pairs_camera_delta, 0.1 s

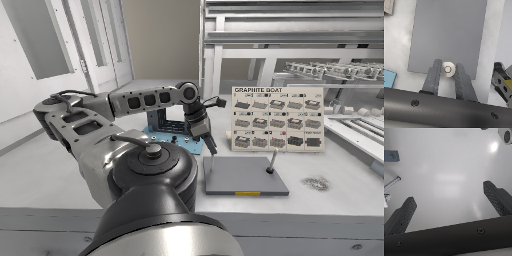R 244 491 -423, 0 88 47, -23 -45 86, 110. L 72 68 529, 44 81 39, -7 47 -88, 23. Base. Head 77 28. Camera 1260, 0 -88 -47

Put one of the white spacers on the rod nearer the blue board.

R: position x=+0 y=+0 z=+0 | L: position x=+0 y=+31 z=+16 grip=-22 | base forward=+0 left=+0 turn_left=+0.0 | head pan=-0.1 tilt=+0.0
